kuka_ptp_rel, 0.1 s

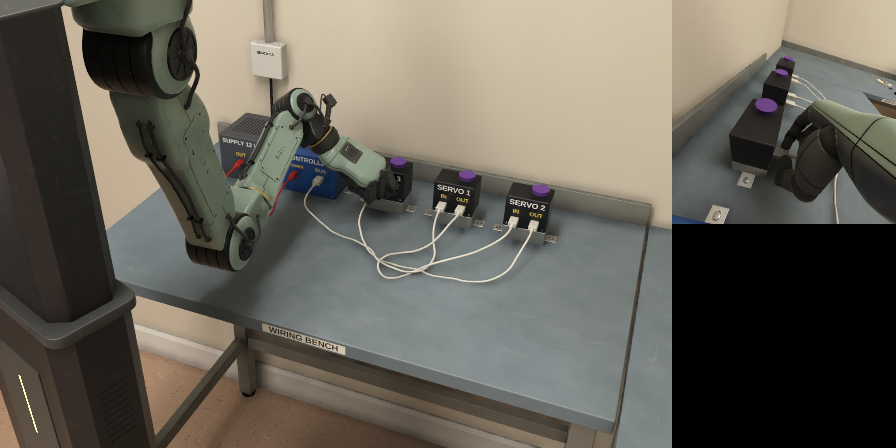R joints -22 15 98 -42 -99 96, 638 66 46, 35 5 -94, 18 -98 2, 2, tips 19 41 129, 25 70 132, 8 54 76, -14 51 67. Torso joints 668. Base. Camera -447 -807 861, 63 56 -54, 67 -74 0

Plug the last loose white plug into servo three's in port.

PTP_REL {A1 0.04, A2 0.29, A3 -0.59, A4 0.01, A5 0.16, A6 0.22}
GRIP(0.0)
